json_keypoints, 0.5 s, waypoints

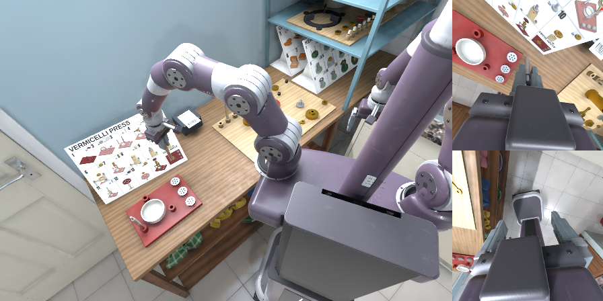R 370 -49 244, 0 0 -100, 0 -100 0, 94. L 71 660 217, 1 13 -99, 100 -7 0, 13. Base. Camera -340 94 948, 51 34 -79, 42 -90 -12
{"right": {"points": [370.2, -48.7, 363.6, 370.0, 8.1, 243.6, 370.0, -105.9, 243.7]}, "left": {"points": [69.6, 645.4, 335.6, 87.6, 659.2, 216.7, 54.6, 661.6, 216.5]}, "base": [0.0, 0.0, 0.000]}

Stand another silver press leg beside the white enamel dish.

{"right": {"points": [369.8, -48.8, 363.8, 369.6, 8.1, 243.7, 369.6, -105.9, 243.9]}, "left": {"points": [-86.3, 688.1, 299.2, -75.5, 705.0, 180.1, -101.6, 702.0, 180.2]}, "base": [0.1, 0.0, 0.000]}
